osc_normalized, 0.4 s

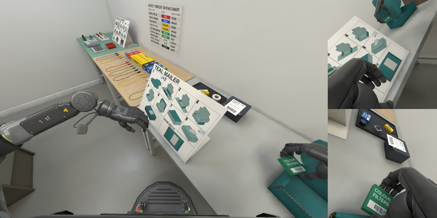R 207 -460 961, 1 0 -100, 98 20 1, 51, tips 15 12 124, 21 78 125, 4 78 125, -12 77 121, -28 74 109. L 340 114 967, 0 -26 -96, 0 96 -26, 38, tips 15 -20 124, 21 -73 125, 4 -73 125, -12 -73 121, -28 -75 109. Base. Camera 89 0 1384, 67 1 -74, 1 -100 0

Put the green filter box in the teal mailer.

[-0.359, -0.289, -0.079, 0.000, 0.000, 0.000, 0.25, 0.000, 0.000, 0.000, 0.000, 0.000, 0.000, 0.000, 0.000, 0.000, 0.000, 0.000, 0.000, 0.000, 0.000, 0.000, 0.000, 0.000, 0.000, 0.000, 0.000, 0.000, 0.21, 0.000, 0.000, 0.000, 0.000, 0.000, 0.000, 0.000, 0.000, 0.000, 0.000, 0.000, 0.000, 0.000, 0.000, 0.000, 0.000, 0.000, 0.000]
